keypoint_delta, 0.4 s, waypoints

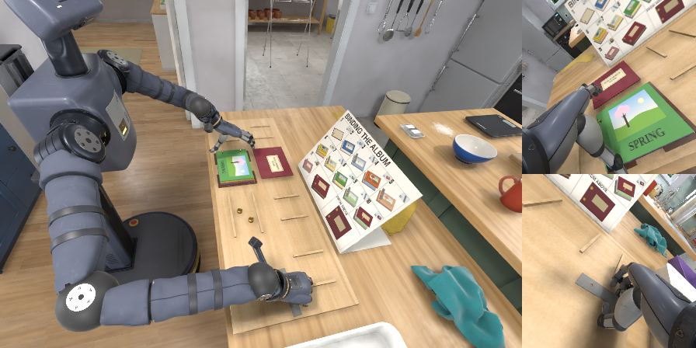R 135 718 255, 1 100 0, 96 -1 29, 20, tips 17 22 106, 17 71 107, 7 43 74, -10 41 66, -21 40 59. L -66 648 771, 3 100 -5, -97 2 -23, 96, tips 15 36 107, 21 -129 108, 4 -130 109, -12 -130 105, -30 -123 86. Base. Camera 725, 5 71 71, 100 -7 0

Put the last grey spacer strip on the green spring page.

R501503500505500501489501496t500505500i500493500m500501499r500500500l500500500 L500500501501501497501501497t500500501i500500500m500500500r500500500l499498498 B500500500
